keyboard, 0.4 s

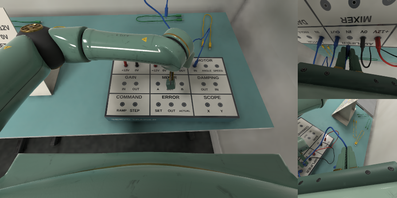R 46 150 449, -81 58 -4, -45 -59 67, 3. L 98 390 340, 22 78 58, -94 0 35, 11. Base. Head 0 66. Camera 499, 0 91 40, 100 0 0

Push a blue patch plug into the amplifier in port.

R> x2 L> f15 i1 x11
